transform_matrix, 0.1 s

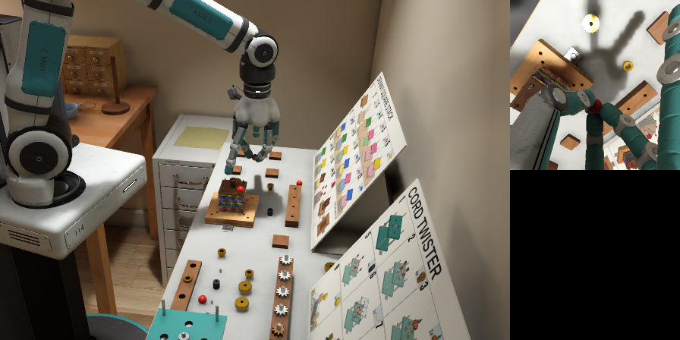R 416 285 120, 0 1 -100, 100 1 0, 10, tips 0 -14 147, 98 -32 141, 8 10 146, -8 10 146, -93 -30 144. Base. Camera 748 -686 658, -28 82 -49, 94 34 3
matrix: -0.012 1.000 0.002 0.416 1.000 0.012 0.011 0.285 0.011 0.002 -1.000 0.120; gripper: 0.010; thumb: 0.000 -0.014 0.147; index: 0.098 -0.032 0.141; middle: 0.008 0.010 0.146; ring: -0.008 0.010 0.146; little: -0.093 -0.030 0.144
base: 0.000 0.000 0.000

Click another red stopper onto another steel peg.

matrix: -0.003 1.000 -0.003 0.410 1.000 0.003 0.002 0.256 0.002 -0.003 -1.000 0.122; gripper: 0.000; thumb: 0.000 -0.008 0.143; index: 0.099 -0.032 0.140; middle: 0.004 0.006 0.144; ring: -0.004 0.006 0.143; little: -0.094 -0.030 0.143
